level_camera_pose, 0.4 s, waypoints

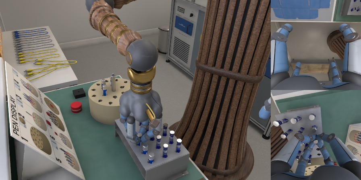R 19 549 559, 0 100 0, -89 0 46, 11, tips 0 -16 178, 15 0 178, 0 15 178, -16 0 178. L 396 334 381, 0 100 0, -95 0 32, 195, tips 0 110 179, 110 0 179, 0 -110 179, -110 0 179. Camera 1482, 1 56 83, 100 -1 0
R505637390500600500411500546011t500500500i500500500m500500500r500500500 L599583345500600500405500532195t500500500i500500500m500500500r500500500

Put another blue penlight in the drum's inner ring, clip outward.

R504609393500600500408500540000t500507496i489500494m500488494r511500493 L599584345500600500405500532195
